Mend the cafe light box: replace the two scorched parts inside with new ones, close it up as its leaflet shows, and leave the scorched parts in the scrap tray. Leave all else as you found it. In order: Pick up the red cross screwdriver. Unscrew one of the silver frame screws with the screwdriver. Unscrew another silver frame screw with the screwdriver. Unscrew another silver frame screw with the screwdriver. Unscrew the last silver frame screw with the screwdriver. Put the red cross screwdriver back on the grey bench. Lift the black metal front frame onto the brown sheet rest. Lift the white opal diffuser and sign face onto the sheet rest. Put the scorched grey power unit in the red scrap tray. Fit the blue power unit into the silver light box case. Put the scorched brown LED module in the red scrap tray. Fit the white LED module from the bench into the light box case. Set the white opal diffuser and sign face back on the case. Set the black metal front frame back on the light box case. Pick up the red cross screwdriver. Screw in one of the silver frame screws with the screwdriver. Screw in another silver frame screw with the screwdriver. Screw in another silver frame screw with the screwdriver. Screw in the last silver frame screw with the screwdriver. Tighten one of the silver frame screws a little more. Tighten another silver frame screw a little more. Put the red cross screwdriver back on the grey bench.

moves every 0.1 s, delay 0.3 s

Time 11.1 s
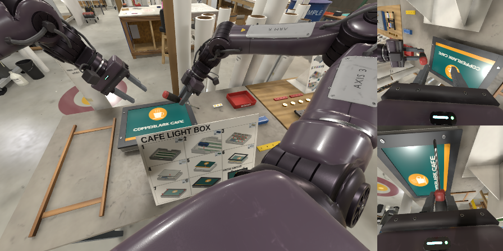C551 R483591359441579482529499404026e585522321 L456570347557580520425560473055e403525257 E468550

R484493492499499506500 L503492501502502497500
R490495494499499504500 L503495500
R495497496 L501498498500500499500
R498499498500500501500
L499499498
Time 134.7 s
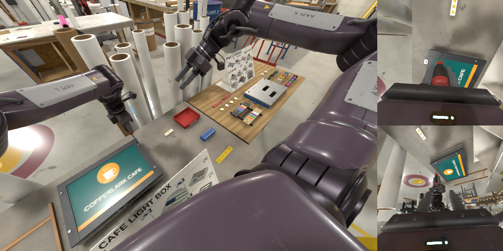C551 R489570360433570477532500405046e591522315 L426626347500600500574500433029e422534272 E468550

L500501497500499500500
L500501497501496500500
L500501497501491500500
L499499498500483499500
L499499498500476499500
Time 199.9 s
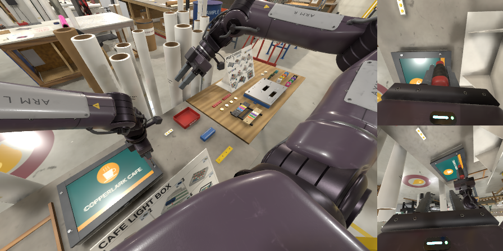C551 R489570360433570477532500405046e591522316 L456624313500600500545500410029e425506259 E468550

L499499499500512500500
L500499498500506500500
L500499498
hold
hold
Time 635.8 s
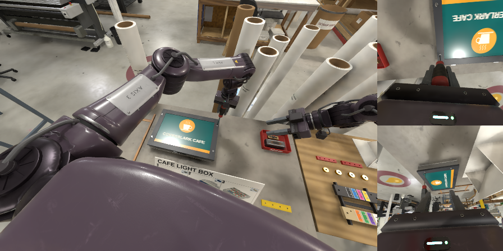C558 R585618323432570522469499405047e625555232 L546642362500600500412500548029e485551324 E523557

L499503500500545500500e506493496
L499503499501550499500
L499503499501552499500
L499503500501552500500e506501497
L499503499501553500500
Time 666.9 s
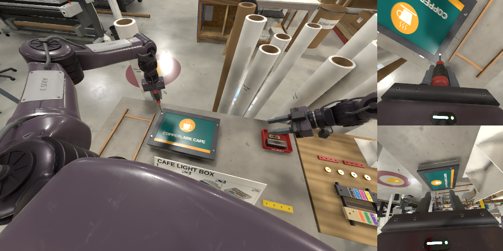C558 R585616322433571522469499405047e626555231 L453638385499600500403499478029e415547325 E523557

L499503498
L499503499500504500500
L499503499500510500500
L499503499500517500500
L499503499500524500500
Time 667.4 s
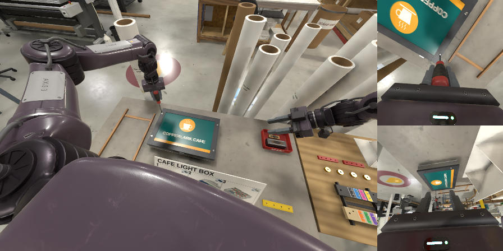C558 R585616323433571522469499405047e626555232 L453639386500600500402500480029e415547326 E523557

L499503499500532500500
L499504499500539500500
L499504499501545500500e506493503
Re499500504 L499503499501550500500
L499503500500552500500e508493503
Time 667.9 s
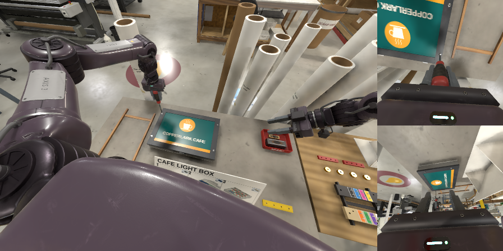C558 R585616323432570522469499405047e626555232 L453638386500600500405500530029e416546326 E523557

L500503500500552501500
L500503499501552501500
L499503499501552500500
L499503500501552500500
L499503500501552500500e504502502
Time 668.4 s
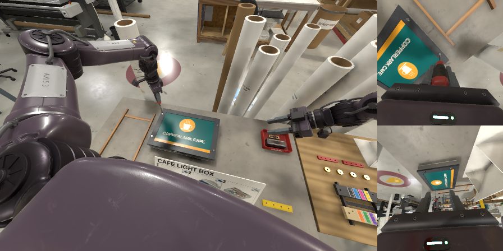C558 R585617323432570522469499405047e626556232 L454639386500600500470500596029e418542327 E523557

L499504500501552500500
L499504500501552500500e502504501
L500504500502552500500
L499504500502551500500e500503500
L499504500502552499500
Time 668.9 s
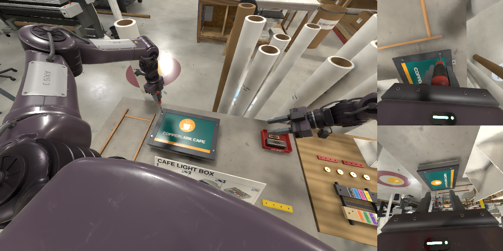C558 R585616323432571522469499405047e626556232 L454639386500600499563501578029e419541327 E523557

L498504499501552499500e500504501
L499504499501552500500
L499504499501552500500e501503501
L499504499501552500500
L498504499501552499500e500504500
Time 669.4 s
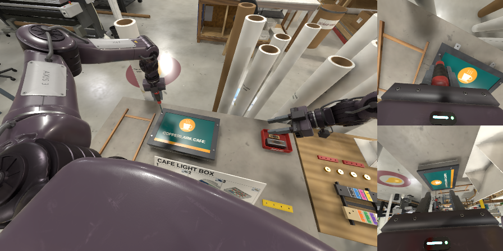C558 R585616323432570522469499405047e626556232 L454639386500600499600500492029e419541327 E523557

L498504499501552500500
L498503499501551500500e501504501
L497503500501548500500
L497503500501542499500
L498500499500535500500e504500502
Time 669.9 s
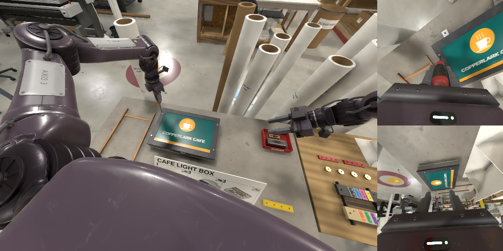C558 R585615323432570522469499405047e626555232 L454638386500600499548500413029e418541327 E523557

L499500498501528501500e503505502
L499500499501519501500
L499500499500512500500
L498500500500506500500
hold
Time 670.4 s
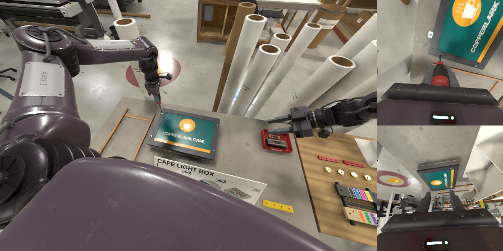C558 R585615322432571522469499405047e626555231 L454639385500600500490500401029e417541326 E523557

L499500499501500501500
hold
hold
L499497499
L498494499
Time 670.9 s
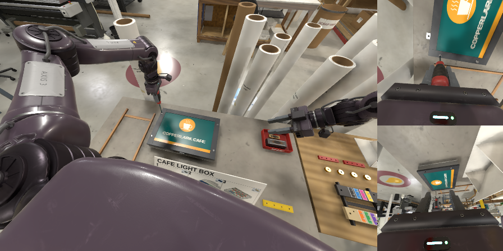C558 R585615322432571522469499405047e626555231 L454639385500600499484500401029e417541326 E523557

L498491499
L500491498
L500494498500496500500
L500497498500490500500
L500499499500483500500
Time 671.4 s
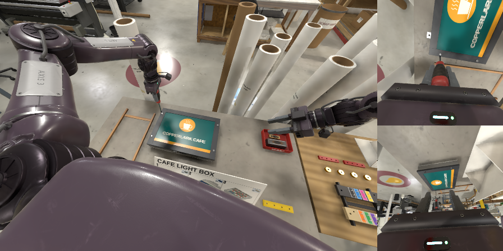C558 R585615322433571522469499405047e626555231 L454636385500600500485500401029e417539325 E523557

L500500499500476500500
L500500498500469500500
L500499498500462500500
L501499499501455500500
L501499499501451500500
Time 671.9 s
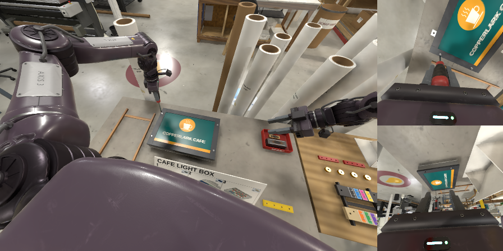C558 R585615322433571522469499405047e626555231 L454636385500600500522500402029e416541325 E523557

L500499498500449499500
L500499499500448499500e505502502
Re499498505 L500500499500449500500
L501498499500449500500
L500499499500449500500e506501503
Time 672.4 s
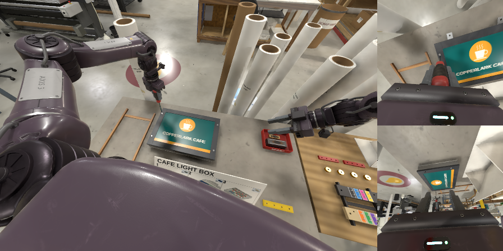C558 R585614322433571522469499405047e626555231 L454635385500600500595500468029e415543325 E523557

L499501498500449500500
L500498500500449500500e506501503
L499498499500448500500
L499499499500448500500e505502503
L499499498500449500500e506499503
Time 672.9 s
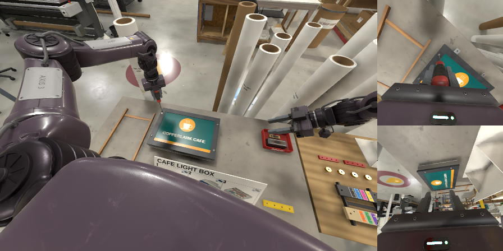C558 R585615322433571522469499405047e626555231 L454636386500600500585500552029e416545325 E523557

Re499502504 L499499499500449500500
L499500498500449500500e505500502
L498499498500449500500
L500496500501449500500e505498502
L498501497500448500500e505499502
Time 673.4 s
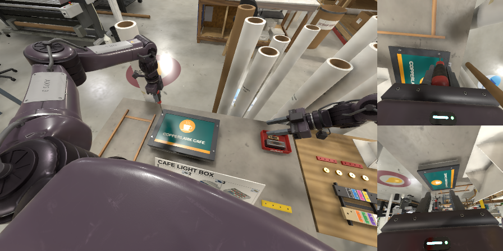C558 R585618322433571522469499405047e626557231 L454638386500600500494500600029e416548325 E523557

L500498498500449499500
L499498498500449500500e505500502
L499499497500449500500
L500498498500453500500e504502502
L500499497500458500500e505499502
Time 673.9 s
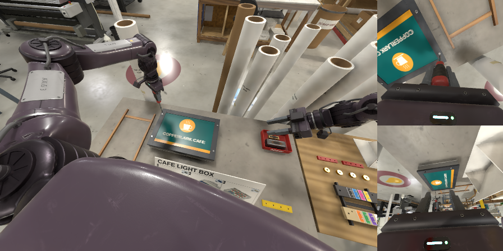C558 R585616322433571522469499405047e626556231 L453637386500600501414499551029e415545325 E523557

Re499498504 L500499498500465500500e505497502
L500498498500472500500
L500498498500480499500
L499500498500488500500
L499499499500494500500
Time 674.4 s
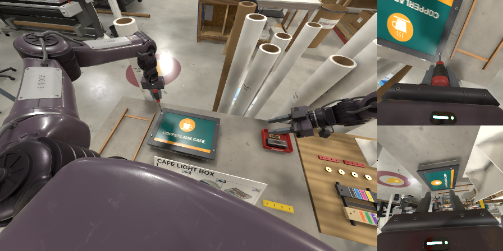C558 R585615322433571522469499405047e626555231 L453636385499600500401500489029e415544325 E523557

hold
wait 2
L500500498
L500501497
L500502497
L500504498
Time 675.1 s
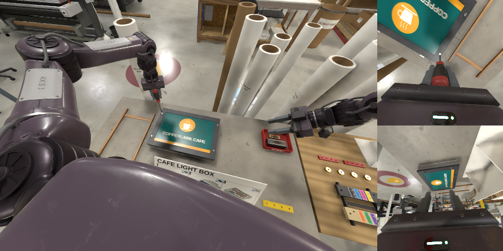C558 R585615322433571522469499405047e626555231 L453636385500600500403500477029e415545325 E523557

L501505498
L500504498
L500502499
L499503499500501500500
L499504499500504500500
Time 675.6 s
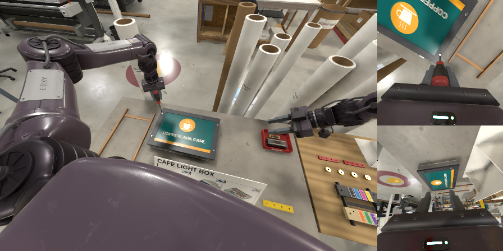C558 R585615322433571522469499405047e626555231 L454638385500600500403500478029e415546325 E523557

L499504499500509500500
L499504499500517500500
L499504499500524500500e504496502
L499504500500532500500
L499504500500539500500
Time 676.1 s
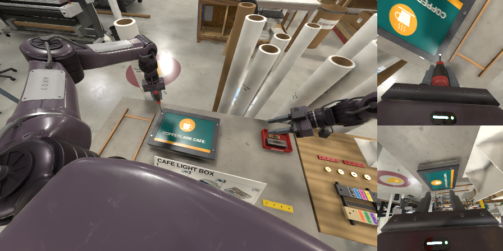C558 R585616323432570522469499405047e626555232 L454638386499600500401499487029e416546326 E523557

L499504500501546499500
L499504500501550499500e505494501
L499504500501552500500
L500504500501552500500
L500504500501552500500
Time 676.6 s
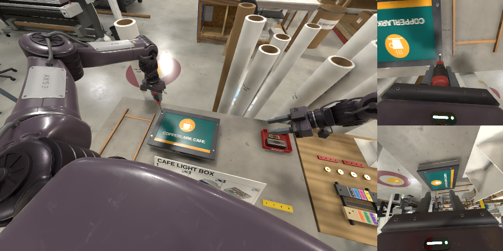C558 R585616323432570522469499405047e626556232 L453639386500600500416500555029e417542327 E523557

L500503501501552500500e502503502
L499503500501552500500
L499503499501552499500e501503501
L498503498500552500500
L498503498500552500500e503504502
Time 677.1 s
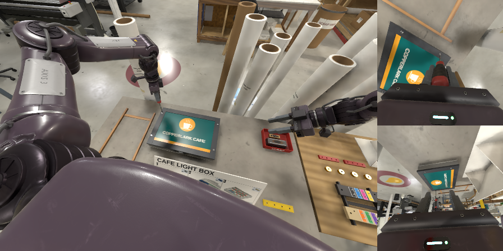C558 R585615323432570522469499405047e626555232 L454638386500600500499500600029e418540327 E523557

L498503498501552501500
L498503498501552501500
L499504499501553501500e504503502
L499504499501552500500
L498504499501552500500e501504501
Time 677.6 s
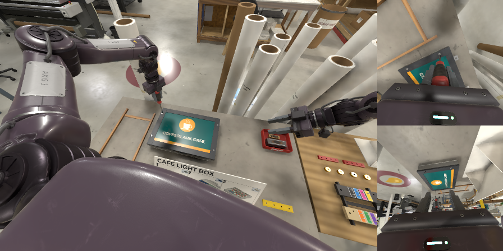C558 R585616323432570522469499405047e626555232 L454638386501600500582500557029e418540327 E523557

L498504500501552500500
L498504500501552500500e501503501
L498504499501552500500
L498504499501552500500e500504501
L498504499501552500500
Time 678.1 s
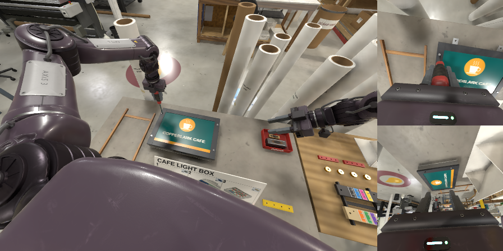C558 R585615323432570522469499405047e626555232 L454638386500600499593500463029e418540327 E523557

L497504500501548499500e501504501
L498504500501543499500
L498504500501535500500
L499504501501528500500
L499504501501520499500e500506501
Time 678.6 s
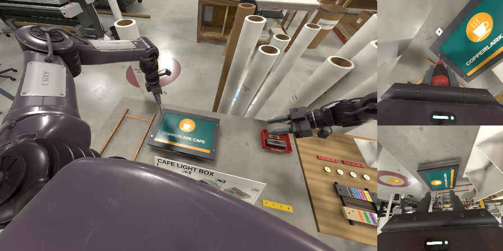C558 R585616323432571522469499405047e626555232 L454639385500600499518499402029e418541327 E523557

L499504501502514499500
L499504500
hold
L499504500501501500500
hold
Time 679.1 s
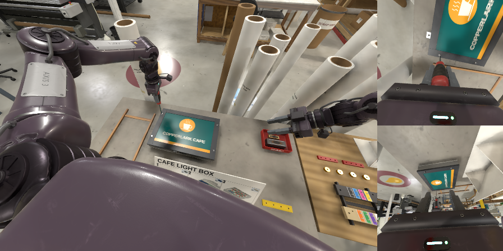C558 R585617323432570522469499405047e626555232 L454640385500600499485499401029e418542327 E523557

hold
L499501500
L499498500
L499495499
L499493498501499499500
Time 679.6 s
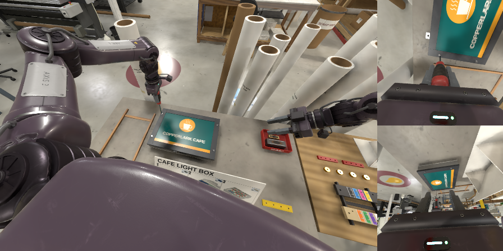C558 R585617323432570522469499405047e626555232 L454639385499600499484499401029e418542327 E523557

L499495497500495500500
L500497497500491500500
L501499498500484500500
L500499499500476500500
L500499500500468500500
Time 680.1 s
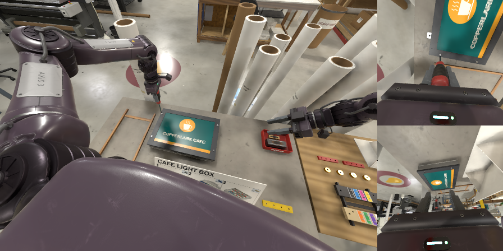C558 R585616322433571522469499405047e626555231 L454638385500600500491500400029e416541325 E523557

L499499499500462500500
L500499498500456500500
L500499499500451500500
L500499499500449500500
L501499499501449500500e504502502
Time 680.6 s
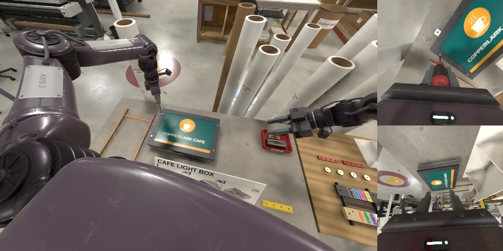C558 R585616322433571522469499405047e626555231 L454638385500600500545500411029e415544325 E523557

L500500499500448500500
L501499499500448500500e505502503
Re499503505 L500499498500449500500e506499502
L500498499500449500500
L499498499500449500500e505500502
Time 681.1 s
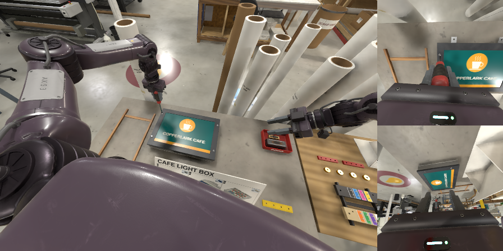C558 R585617322433571522469499405047e626555231 L454638385500600500599500487029e415547325 E523557

L499499499500449500500
L499499499500448500500e505502503
Re499498505 L498500499500448500500e506498503
L499500499500449500500
L499499498500449500500e505501502
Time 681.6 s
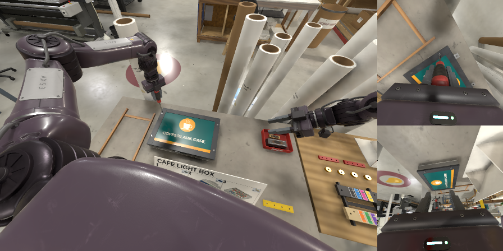C558 R585616322432571522469499405047e626555231 L454638385500600500558500581029e415547325 E523557

L499498499500449500500
L499499498500449500500e504502502
L499499497500448500500e505499502
L499498498500448500500
L499498498500449500500e504500502
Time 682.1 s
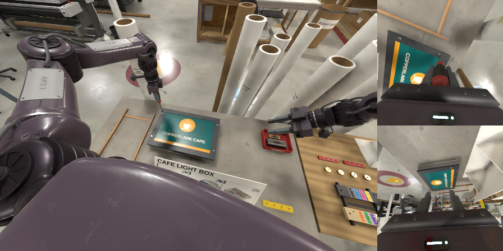C558 R585616322433571522469499405047e626555231 L453637386500600500465500594029e415546325 E523557

L499499498500450500500
L500498498500453500500e504501502
L499499498500458500500e504499502
L500499498501465500500e505497502
L500499498500472500500
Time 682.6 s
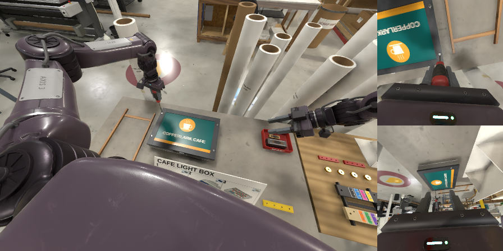C558 R585615322433571522469499405047e626555231 L453637385500600500406500534029e415545325 E523557

L500499498500481500500
L501498499500488499500
L500499498500494500500
L499499498500498500500
hold
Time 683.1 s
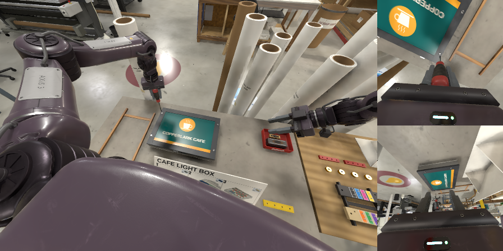C558 R585614322433571522469499405047e626555231 L453636385500600500402500481029e415544325 E523557

L500499498
hold
L500500497
L500501495
L500502495
L500503496
